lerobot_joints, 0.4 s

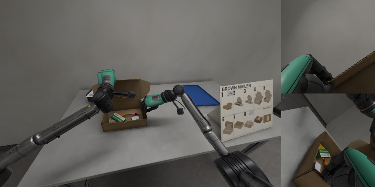R joints 38 28 -15 95 79 -82 -69, 539 -124 894, 27 26 -93, -1 96 27, 0, tips 13 47 122, 22 52 126, 4 50 125, -13 51 121, -28 53 109. L joints 64 30 -62 108 -24 -67 73, 645 47 1063, 84 0 -55, -55 0 -84, 0, tips 15 -37 124, 21 -50 126, 4 -51 125, -13 -50 123, -27 -50 109. Torso joints 226. Base. Head -10 26. Camera 154 -16 1294, 81 -16 -56, -17 -98 3
{"right_j1.pos": 38.0, "right_j2.pos": 27.6, "right_j3.pos": -14.7, "right_j4.pos": 94.8, "right_j5.pos": 79.2, "right_j6.pos": -82.3, "right_j7.pos": -68.8, "right_grip.pos": 0, "right_thumb_x.pos": 13.5, "right_thumb_y.pos": 47.3, "right_thumb_z.pos": 121.9, "right_index_x.pos": 21.8, "right_index_y.pos": 52.3, "right_index_z.pos": 126.1, "right_middle_x.pos": 3.6, "right_middle_y.pos": 50.4, "right_middle_z.pos": 125.3, "right_ring_x.pos": -12.7, "right_ring_y.pos": 50.9, "right_ring_z.pos": 121.2, "right_little_x.pos": -27.9, "right_little_y.pos": 53.0, "right_little_z.pos": 109.5, "left_j1.pos": 63.6, "left_j2.pos": 30.0, "left_j3.pos": -62.0, "left_j4.pos": 108.4, "left_j5.pos": -23.6, "left_j6.pos": -67.1, "left_j7.pos": 73.4, "left_grip.pos": 0, "left_thumb_x.pos": 14.6, "left_thumb_y.pos": -37.0, "left_thumb_z.pos": 123.7, "left_index_x.pos": 21.1, "left_index_y.pos": -50.2, "left_index_z.pos": 125.6, "left_middle_x.pos": 3.6, "left_middle_y.pos": -50.7, "left_middle_z.pos": 124.9, "left_ring_x.pos": -12.7, "left_ring_y.pos": -50.1, "left_ring_z.pos": 122.5, "left_little_x.pos": -27.2, "left_little_y.pos": -49.9, "left_little_z.pos": 109.0, "t1.pos": 225.5, "forward.pos": 0.0, "left.pos": 0.0, "turn_left.pos": 0.0, "pan.pos": -10.1, "tilt.pos": 26.0}

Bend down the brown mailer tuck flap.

{"right_j1.pos": 38.2, "right_j2.pos": 27.4, "right_j3.pos": -15.0, "right_j4.pos": 94.1, "right_j5.pos": 79.1, "right_j6.pos": -82.4, "right_j7.pos": -68.9, "right_grip.pos": 0, "right_thumb_x.pos": 15.5, "right_thumb_y.pos": 48.3, "right_thumb_z.pos": 121.9, "right_index_x.pos": 20.8, "right_index_y.pos": 46.3, "right_index_z.pos": 124.0, "right_middle_x.pos": 3.9, "right_middle_y.pos": 46.9, "right_middle_z.pos": 124.2, "right_ring_x.pos": -12.7, "right_ring_y.pos": 49.0, "right_ring_z.pos": 121.3, "right_little_x.pos": -27.5, "right_little_y.pos": 51.1, "right_little_z.pos": 109.6, "left_j1.pos": 58.0, "left_j2.pos": 25.5, "left_j3.pos": -68.4, "left_j4.pos": 89.9, "left_j5.pos": -58.2, "left_j6.pos": -58.8, "left_j7.pos": 101.1, "left_grip.pos": 0, "left_thumb_x.pos": 17.1, "left_thumb_y.pos": -52.9, "left_thumb_z.pos": 117.7, "left_index_x.pos": 19.9, "left_index_y.pos": -38.9, "left_index_z.pos": 121.4, "left_middle_x.pos": 4.1, "left_middle_y.pos": -46.1, "left_middle_z.pos": 122.7, "left_ring_x.pos": -11.9, "left_ring_y.pos": -46.1, "left_ring_z.pos": 121.0, "left_little_x.pos": -27.2, "left_little_y.pos": -49.7, "left_little_z.pos": 109.1, "t1.pos": 224.4, "forward.pos": 0.0, "left.pos": 0.1, "turn_left.pos": 0.0, "pan.pos": -10.0, "tilt.pos": 26.0}
